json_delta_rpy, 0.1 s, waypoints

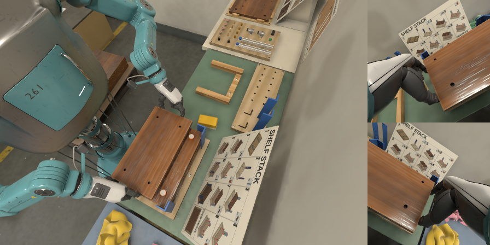R 395 -149 190, 1 23 -97, 100 -4 0, 49, tips 9 4 124, 12 92 125, 6 43 72. L 404 154 189, 0 -24 -97, -100 0 0, 47, tips 9 -5 124, 12 -90 125, 6 -44 73. Base. Camera 633 -132 808, -24 38 -89, 90 42 -6

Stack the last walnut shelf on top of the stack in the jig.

{"right": {"position": {"x": -0.4, "y": 7.0, "z": 2.1}, "rotation": {"roll": 0.8, "pitch": -0.2, "yaw": 0.8}, "thumb": {"thumb_x": 6.5, "thumb_y": -0.8, "thumb_z": 0.5}, "index": {"index_x": 3.6, "index_y": -0.6, "index_z": 0.6}, "middle": {"middle_x": 0.0, "middle_y": 0.0, "middle_z": -0.1}}, "left": {"position": {"x": -1.5, "y": -7.6, "z": 1.8}, "rotation": {"roll": -0.6, "pitch": 0.0, "yaw": -0.7}, "grip": 0.48, "thumb": {"thumb_x": 5.9, "thumb_y": 0.0, "thumb_z": 0.5}, "index": {"index_x": 3.8, "index_y": 1.5, "index_z": 0.6}, "middle": {"middle_x": 0.0, "middle_y": 0.0, "middle_z": 0.1}}, "base": {"forward": -0.1, "left": -0.6, "turn_left": 0.0}}
